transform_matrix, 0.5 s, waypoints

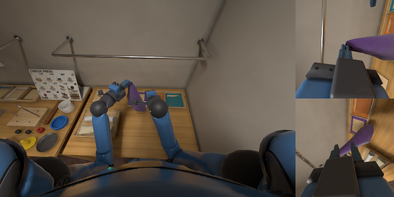R 478 -15 353, 77 16 -61, -60 -12 -79, 37. L 538 109 410, 88 -46 -13, -11 7 -99, 2. Base. Camera 104 -2 832, 59 -2 -80, -3 -100 0
right matrix: 0.202 -0.602 0.773 0.478 -0.979 -0.120 0.163 -0.015 -0.005 -0.790 -0.613 0.353; gripper: 0.037
left matrix: -0.470 -0.109 0.876 0.538 -0.883 0.068 -0.465 0.109 -0.009 -0.992 -0.128 0.410; gripper: 0.002
base: 0.000 0.000 0.000

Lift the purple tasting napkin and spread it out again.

right matrix: 0.203 -0.602 0.773 0.478 -0.979 -0.122 0.162 -0.015 -0.004 -0.790 -0.614 0.353
left gripper: 0.000
